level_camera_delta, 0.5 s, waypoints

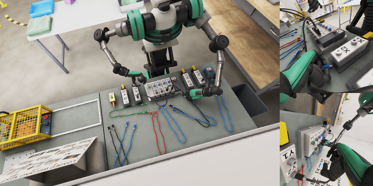R -60 850 493, 44 46 -77, 87 0 50, 11, tips 18 29 106, 17 65 107, 7 43 74, -10 40 66, -21 39 59. L 320 993 486, -1 94 35, 100 0 4, 3, tips 17 -33 106, 18 -60 108, 6 -43 73, -10 -40 64, -21 -39 58. Base. Camera 992, -8 89 45, 100 9 0

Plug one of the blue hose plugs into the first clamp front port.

R500500500500500500501t500499500i500500500m500500500r500500500l501500499 L500500500500500500497t501492496i502507496m500500495r500500495l501499496 B500500500
